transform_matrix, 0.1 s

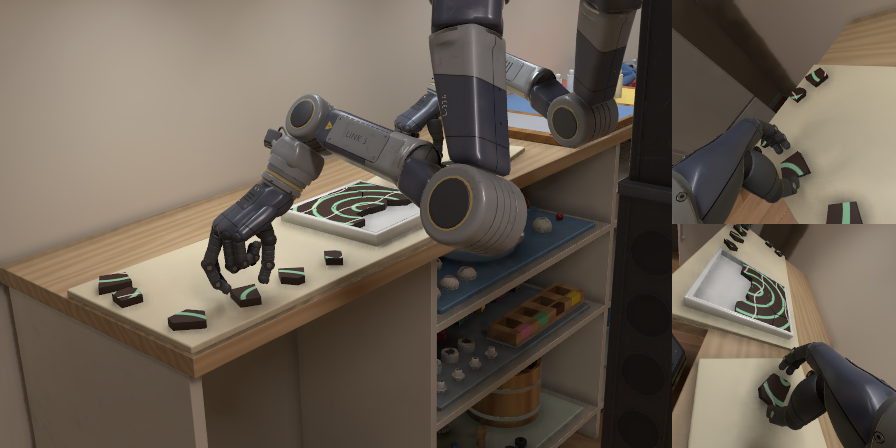R 483 -216 42, 1 2 -100, 42 91 2, 55, tips 15 12 124, 24 82 126, 7 82 126, -10 40 66, -21 39 60. L 333 383 45, 0 1 -100, -39 -92 -1, 42, tips 15 -18 124, 24 -75 125, 7 -75 125, -10 -40 66, -22 -39 59. Base. Camera -543 1140 532, 64 -69 -34, -74 -67 -4
right matrix: -0.907 0.420 0.011 0.483 0.420 0.907 0.016 -0.216 -0.003 0.019 -1.000 0.042; gripper: 0.055; thumb: 0.015 0.012 0.124; index: 0.024 0.082 0.126; middle: 0.007 0.082 0.126; ring: -0.010 0.040 0.066; little: -0.021 0.039 0.060
left matrix: 0.920 -0.392 0.003 0.333 -0.392 -0.920 0.013 0.383 -0.002 -0.014 -1.000 0.045; gripper: 0.042; thumb: 0.015 -0.018 0.124; index: 0.024 -0.075 0.125; middle: 0.007 -0.075 0.125; ring: -0.010 -0.040 0.066; little: -0.022 -0.039 0.059
base: 0.000 0.000 0.000

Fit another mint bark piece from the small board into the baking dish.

right matrix: -0.907 0.420 0.011 0.483 0.420 0.907 0.016 -0.216 -0.003 0.019 -1.000 0.035; thumb: 0.015 0.011 0.124
left matrix: 0.920 -0.392 0.003 0.333 -0.392 -0.920 0.014 0.383 -0.002 -0.014 -1.000 0.045; middle: 0.006 -0.075 0.125; little: -0.021 -0.039 0.059
